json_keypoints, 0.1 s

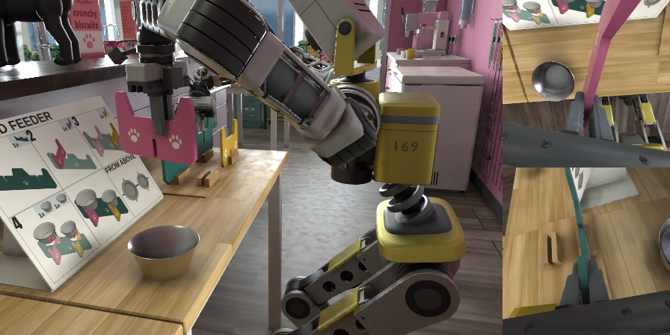R 522 -208 121, -1 71 -71, 100 1 0, 9. L 380 222 239, 0 -1 -100, -29 -96 1, 9. Base. Camera 17 911 408, 26 -92 -31, -96 -26 -2
{"right": {"points": [522.8, -292.8, 206.1, 507.2, -208.3, 121.2, 536.0, -208.0, 121.1]}, "left": {"points": [380.2, 223.0, 359.1, 376.1, 208.4, 239.2, 384.3, 235.8, 239.1]}, "base": [0.0, 0.0, 0.000]}

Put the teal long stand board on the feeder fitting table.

{"right": {"points": [522.4, -292.9, 224.1, 511.5, -208.2, 139.1, 531.5, -208.0, 139.1]}, "left": {"points": [379.9, 223.1, 359.3, 377.1, 212.6, 239.4, 382.9, 231.9, 239.2]}}
